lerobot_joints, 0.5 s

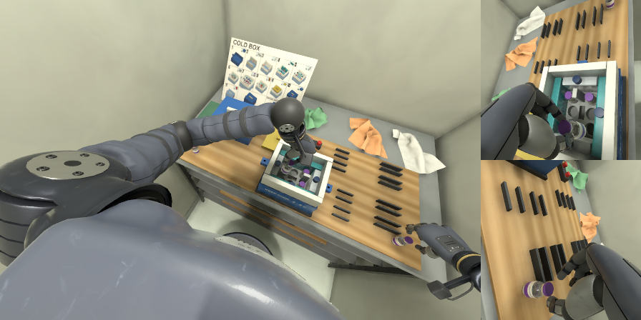R joints 86 93 -128 115 31 -16 18, 403 -433 96, 21 -27 -94, 79 62 0, 16, tips 15 25 125, 15 69 125, 7 43 74, -10 41 66, -22 39 59. L joints 47 21 -57 116 46 -93 21, 427 5 198, -12 16 -98, -62 76 20, 8, tips 15 -30 125, 15 -62 125, 7 -45 63, -10 -42 56, -22 -41 51. Torso joints 809. Base. Camera 110 30 684, 44 23 -87, 45 -89 0
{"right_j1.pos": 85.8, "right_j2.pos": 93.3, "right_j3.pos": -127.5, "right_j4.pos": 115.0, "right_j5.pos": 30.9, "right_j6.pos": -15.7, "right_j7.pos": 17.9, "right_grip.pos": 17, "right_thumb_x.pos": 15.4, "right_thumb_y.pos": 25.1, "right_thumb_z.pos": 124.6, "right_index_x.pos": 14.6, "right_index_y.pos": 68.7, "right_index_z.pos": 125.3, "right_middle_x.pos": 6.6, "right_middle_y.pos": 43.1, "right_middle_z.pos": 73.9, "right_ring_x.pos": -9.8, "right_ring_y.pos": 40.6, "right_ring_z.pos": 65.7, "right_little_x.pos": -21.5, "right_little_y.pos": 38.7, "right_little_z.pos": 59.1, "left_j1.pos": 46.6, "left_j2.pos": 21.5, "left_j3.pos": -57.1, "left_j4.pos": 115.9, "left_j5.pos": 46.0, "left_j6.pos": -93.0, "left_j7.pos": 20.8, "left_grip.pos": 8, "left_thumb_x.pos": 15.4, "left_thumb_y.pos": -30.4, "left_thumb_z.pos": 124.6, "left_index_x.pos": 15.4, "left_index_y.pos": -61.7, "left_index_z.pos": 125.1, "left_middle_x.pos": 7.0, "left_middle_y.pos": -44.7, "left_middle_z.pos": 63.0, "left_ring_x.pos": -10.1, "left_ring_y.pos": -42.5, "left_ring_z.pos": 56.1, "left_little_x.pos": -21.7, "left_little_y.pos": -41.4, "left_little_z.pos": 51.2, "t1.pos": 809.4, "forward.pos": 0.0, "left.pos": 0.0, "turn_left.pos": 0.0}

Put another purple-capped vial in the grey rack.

{"right_j1.pos": 85.8, "right_j2.pos": 90.9, "right_j3.pos": -130.7, "right_j4.pos": 112.7, "right_j5.pos": 19.9, "right_j6.pos": -13.8, "right_j7.pos": 29.4, "right_grip.pos": 28, "right_thumb_x.pos": 14.5, "right_thumb_y.pos": 17.2, "right_thumb_z.pos": 124.5, "right_index_x.pos": 14.6, "right_index_y.pos": 75.6, "right_index_z.pos": 125.3, "right_middle_x.pos": 6.5, "right_middle_y.pos": 43.3, "right_middle_z.pos": 74.2, "right_ring_x.pos": -9.8, "right_ring_y.pos": 40.4, "right_ring_z.pos": 64.9, "right_little_x.pos": -20.6, "right_little_y.pos": 38.7, "right_little_z.pos": 58.6, "left_j1.pos": 40.3, "left_j2.pos": 23.2, "left_j3.pos": -61.0, "left_j4.pos": 111.8, "left_j5.pos": 38.9, "left_j6.pos": -83.3, "left_j7.pos": 17.8, "left_grip.pos": 0, "left_thumb_x.pos": 17.3, "left_thumb_y.pos": -44.6, "left_thumb_z.pos": 120.8, "left_index_x.pos": 17.4, "left_index_y.pos": -48.1, "left_index_z.pos": 120.3, "left_middle_x.pos": 7.0, "left_middle_y.pos": -44.7, "left_middle_z.pos": 63.0, "left_ring_x.pos": -10.6, "left_ring_y.pos": -42.1, "left_ring_z.pos": 56.5, "left_little_x.pos": -21.0, "left_little_y.pos": -40.5, "left_little_z.pos": 51.9, "t1.pos": 809.4, "forward.pos": 0.1, "left.pos": 0.0, "turn_left.pos": 0.0}
